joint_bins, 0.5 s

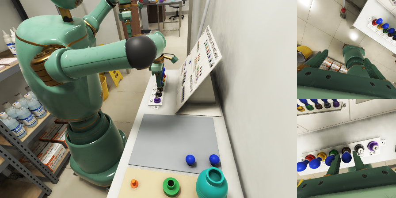R joints 115 22 -106 104 -111 91 -110, 493 -62 58, 1 0 -100, -29 -96 0, 38. L joints 144 58 -97 130 163 -120 113, 374 227 249, 0 0 -100, 0 -100 0, 110. Torso joints 193. Camera 410 -754 489, 2 79 -61, 99 -10 -11

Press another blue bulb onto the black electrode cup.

140 133 133 130 137 137 120 88 128 128 128 128 128 128 128 255 128
